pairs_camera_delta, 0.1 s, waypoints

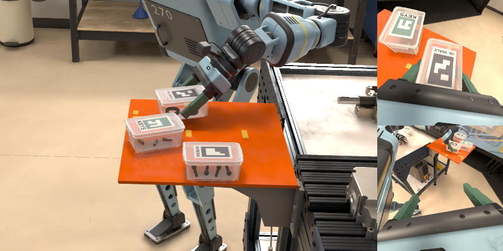R -228 -455 1852, 44 85 -29, -66 9 -75, 110. L -16 -51 1507, -73 66 15, -26 -48 84, 77. Camera 1724, 4 -87 -49

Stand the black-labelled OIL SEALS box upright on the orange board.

L: position x=+0 y=+4 z=+2 rotation rx=+0.0 ry=+0.0 rz=-0.1 grip=-8
